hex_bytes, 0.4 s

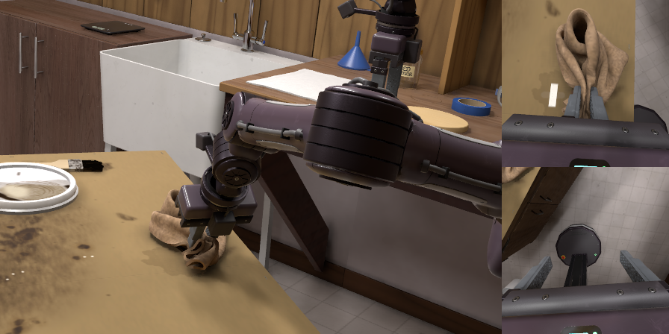R 258 327 1282, 0 100 0, 38 0 92, 110. L -22 543 1135, -20 86 47, 92 0 38, 13. Camera 1492, 4 34 94, 99 -11 0

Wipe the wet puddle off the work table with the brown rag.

8017FF8008008008000006BC7DB740800800800F02
